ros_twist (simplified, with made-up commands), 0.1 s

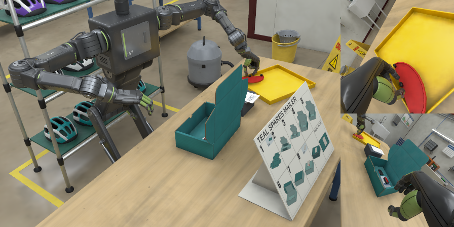R 433 -261 1041, 19 29 -94, 50 79 34, 42, tips 15 18 124, 20 75 125, 4 75 125, -13 76 122, -27 78 109. L 393 498 891, -5 -10 -99, -45 -89 11, 13, tips 15 -27 124, 16 -67 125, 6 -44 74, -10 -40 66, -21 -39 59. Base. Camera 1346 -912 1768, -63 55 -55, 69 72 -7

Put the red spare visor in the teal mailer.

right_twist: {linear: {x: 0.000, y: 0.000, z: 0.000}, angular: {x: 0.00, y: 0.00, z: 0.00}}
right_gripper: {position: 0.042}
right_thumb: {thumb_x: 0.000, thumb_y: 0.000, thumb_z: 0.000}
right_index: {index_x: 0.000, index_y: 0.000, index_z: 0.000}
right_middle: {middle_x: 0.000, middle_y: 0.000, middle_z: 0.000}
right_ring: {ring_x: 0.000, ring_y: 0.000, ring_z: 0.000}
right_little: {little_x: 0.000, little_y: 0.000, little_z: 0.000}
left_twist: {linear: {x: 0.002, y: -0.007, z: -0.007}, angular: {x: 0.00, y: 0.00, z: 0.00}}
left_gripper: {position: 0.015}
left_thumb: {thumb_x: 0.000, thumb_y: 0.000, thumb_z: 0.000}
left_index: {index_x: 0.000, index_y: 0.000, index_z: 0.000}
left_middle: {middle_x: 0.000, middle_y: 0.000, middle_z: 0.000}
left_ring: {ring_x: 0.000, ring_y: 0.000, ring_z: 0.000}
left_little: {little_x: 0.000, little_y: 0.000, little_z: 0.000}
cmd_vel: {linear: {x: 0.000, y: 0.000}, angular: {z: 0.00}}
